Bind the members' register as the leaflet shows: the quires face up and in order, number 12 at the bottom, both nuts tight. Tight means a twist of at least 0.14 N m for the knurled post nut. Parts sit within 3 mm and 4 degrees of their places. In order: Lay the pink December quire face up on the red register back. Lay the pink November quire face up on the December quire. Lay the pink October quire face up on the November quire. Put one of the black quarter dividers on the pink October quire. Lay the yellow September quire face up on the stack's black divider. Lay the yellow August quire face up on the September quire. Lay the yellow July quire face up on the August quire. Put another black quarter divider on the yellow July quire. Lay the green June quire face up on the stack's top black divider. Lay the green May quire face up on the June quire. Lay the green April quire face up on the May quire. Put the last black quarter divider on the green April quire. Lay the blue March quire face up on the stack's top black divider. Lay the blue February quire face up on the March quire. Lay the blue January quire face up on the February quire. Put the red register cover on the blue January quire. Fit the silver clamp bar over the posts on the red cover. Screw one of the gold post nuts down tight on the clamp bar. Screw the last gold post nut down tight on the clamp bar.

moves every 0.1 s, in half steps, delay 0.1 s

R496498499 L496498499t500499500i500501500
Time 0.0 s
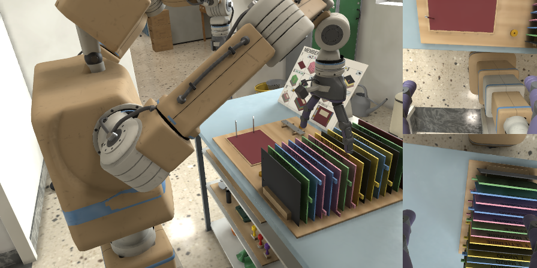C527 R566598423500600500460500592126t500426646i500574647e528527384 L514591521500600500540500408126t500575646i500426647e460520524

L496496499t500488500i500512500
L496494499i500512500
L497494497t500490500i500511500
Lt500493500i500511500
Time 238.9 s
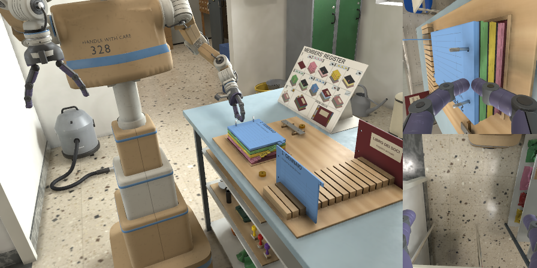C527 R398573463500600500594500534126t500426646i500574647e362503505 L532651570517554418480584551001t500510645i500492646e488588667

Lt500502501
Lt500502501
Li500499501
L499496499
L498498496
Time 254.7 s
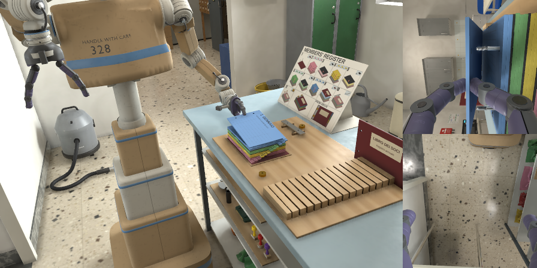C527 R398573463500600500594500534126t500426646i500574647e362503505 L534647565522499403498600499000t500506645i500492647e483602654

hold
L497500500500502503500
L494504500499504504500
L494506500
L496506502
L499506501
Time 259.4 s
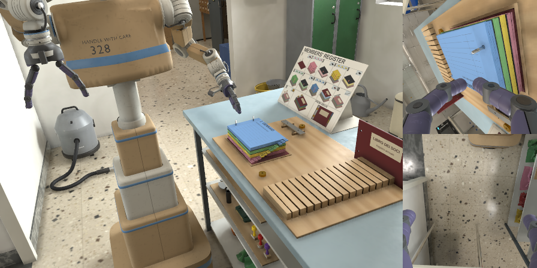C527 R398573463500600500594500534126t500426646i500574647e363503505 L530640567533557425510577563006t500512646i500489646e474592665

L534492466527508451500
L543496466528510452500
L553500467531510452500
L567506475533512456500
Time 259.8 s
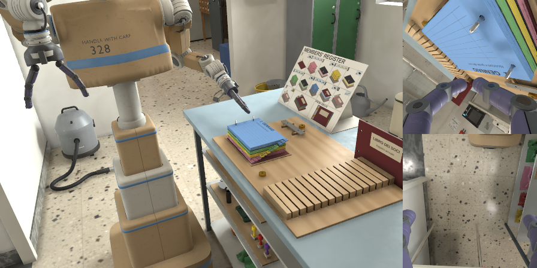C527 R398573463500600500594500534126t500426646i500574647e363503505 L538638559549556433539555574006t500512646i500489646e469602653

L582512483534516461500
L598520498534524464500
L609526515534530469500
L617530539532536478500e629466520
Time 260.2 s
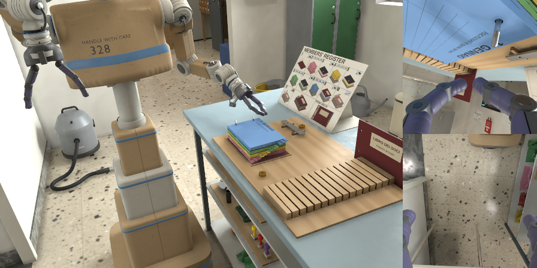C527 R397573463500600500594500534126t500426646i500574647e362503505 L555642555557556440560521577006t500512646i500489646e480608645

L618530556526540486500
L608528571518546495500
L599524584513550501500
L585516593507546504500
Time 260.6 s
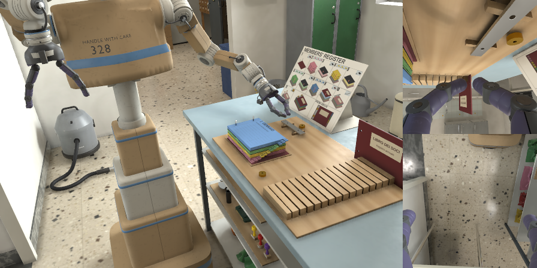C527 R398573463500600500594500534126t500426646i500574647e362503505 L580649566546561436581499558006t500511646i500489646e507597649

L568508594504536504500
L547494582503524503500
L527486561501514501500
L508488535
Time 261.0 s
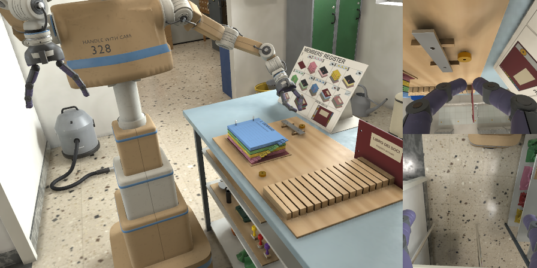C527 R398573463500600500594500534126t500426646i500574647e362503505 L594652584526564428594500534006t500511646i500489646e527581648

hold
hold
hold
hold
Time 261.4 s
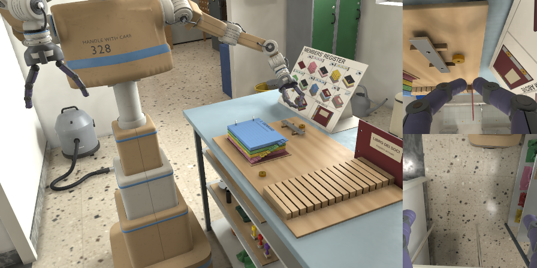C527 R398573463500600500594500534126t500426646i500574647e362503505 L596650588524564427595500531006t500511646i500489646e529578647

B503500500
B508500500
B514500500
B519499500
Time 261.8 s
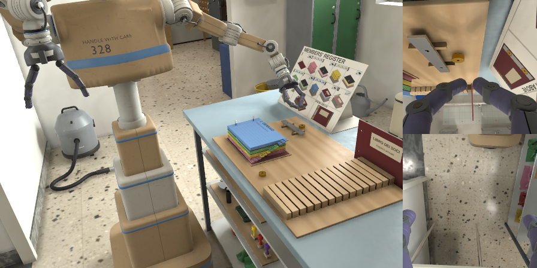C527 R398573462500600500594500534126t500426646i500574647e363503503 L596651586524564427595500531006t500511646i500489646e530578646

B525499500
L497496500 B530499500
B534500500
B539499500
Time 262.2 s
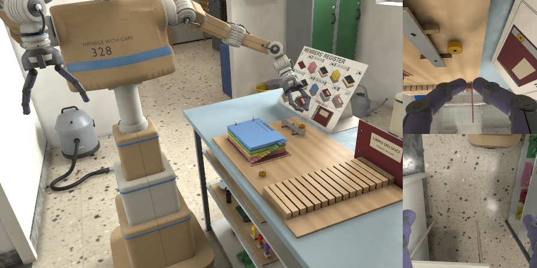C527 R402573451500600500594500534126t500426646i500574647e366503494 L600651575524564427595500531006t500511646i500489646e533578636

B542499500
B545499500
B547499500
B549499500
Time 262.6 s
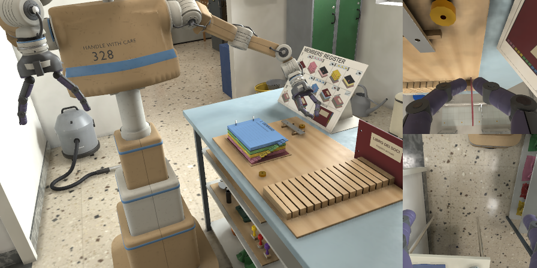C527 R408573434500600500594500534126t500426646i500574647e371503477 L606651558524564427595500531006t500511646i500489646e538578620

B549499500
B548499500
B547499500
B546499500
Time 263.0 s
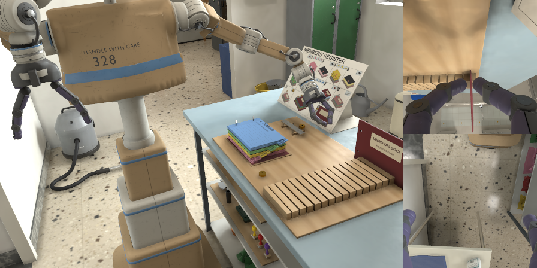C527 R414573414500600500594500534126t500426646i500574647e378503458 L612651539524564427595500531006t500511646i500489646e545578601

B544499500
B540499501
B537500501
B533500500
